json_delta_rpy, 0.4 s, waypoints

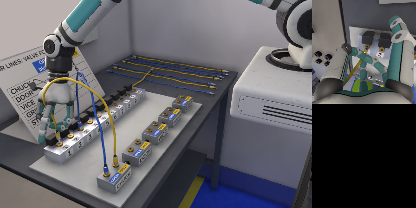R 675 265 965, -2 28 -96, -76 -62 -17, 0, tips 0 -6 132, 88 -29 145, 3 4 131, -8 8 134, -89 -29 145. Base. Camera 56 757 1442, 42 -77 -47, -88 -47 -1

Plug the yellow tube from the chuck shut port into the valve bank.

{"arm": {"position": {"x": -0.2, "y": 1.3, "z": -10.4}, "rotation": {"roll": 0.3, "pitch": -0.2, "yaw": -0.1}, "thumb": {"thumb_x": 0.0, "thumb_y": 14.4, "thumb_z": -13.8}, "index": {"index_x": 0.1, "index_y": -0.1, "index_z": -0.1}, "middle": {"middle_x": -7.0, "middle_y": -10.0, "middle_z": -11.0}, "ring": {"ring_x": 12.5, "ring_y": -14.3, "ring_z": -14.1}, "little": {"little_x": -0.2, "little_y": -0.1, "little_z": 0.1}}, "base": {"forward": 0.1, "left": -0.1, "turn_left": 0.0}}
